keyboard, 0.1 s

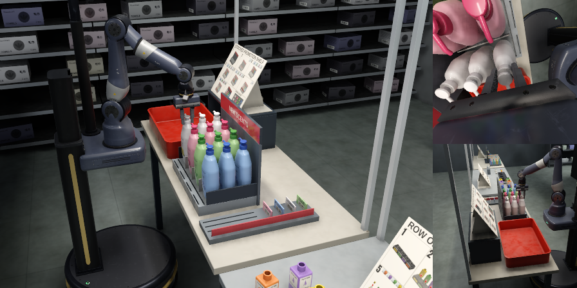R -137 764 1864, 1 100 0, -95 1 -32, 31. Base. Camera 1799, 0 43 90, 100 1 0

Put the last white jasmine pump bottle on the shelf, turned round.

> f3 z19
